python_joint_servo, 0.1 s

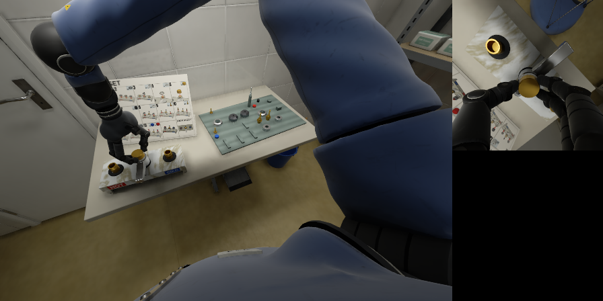R joints 117 2 -107 109 -66 21 62, 588 198 130, -1 1 -100, -71 70 1, 31, tips 0 -27 176, 15 26 178, -15 27 178. Torso joints 580. Base. Camera 131 -23 591, 62 -18 -77, -28 -96 0
arm.servo_j([2.045, 0.029, -1.865, 1.897, -1.144, 0.360, 1.086])
arm.gripper.move(0.031)
arm.move_thumb(0.000, -0.027, 0.176)
arm.move_index(0.015, 0.026, 0.178)
arm.move_middle(-0.015, 0.027, 0.178)
torso.move(0.580)
base.move(0.000, 0.000, 0.000)

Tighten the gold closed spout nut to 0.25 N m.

arm.servo_j([2.013, 0.037, -1.826, 1.895, -1.199, 0.344, 1.521])
arm.gripper.move(0.017)
arm.move_thumb(0.000, -0.006, 0.168)
arm.move_index(0.015, 0.012, 0.173)
arm.move_middle(-0.015, 0.011, 0.173)
torso.move(0.581)
